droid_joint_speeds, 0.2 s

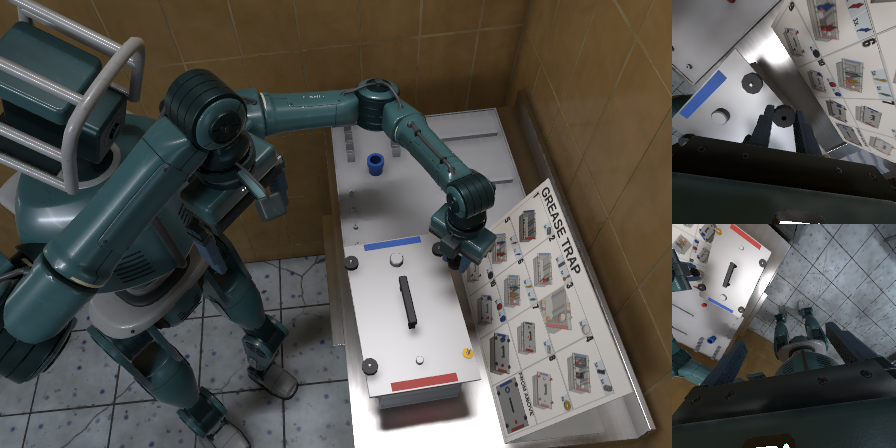R joints 133 3 -79 67 -52 115 -103, 351 29 562, 0 0 -100, 0 -100 0, 110. L joints 73 53 -66 85 79 -99 111, 513 339 200, -1 0 -100, 99 -13 -1, 28. Torso joints 493. Base. Camera 706 -197 1144, -38 42 -83, 80 59 -7

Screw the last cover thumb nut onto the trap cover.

[0.00, 0.00, 0.00, 0.00, 0.00, 0.00, 0.00, 0.00, 0.16, -0.73, -0.03, -0.65, -0.21, -0.06, 0.62, 0.99, 0.000, 0.000, 0.000, 0.00]
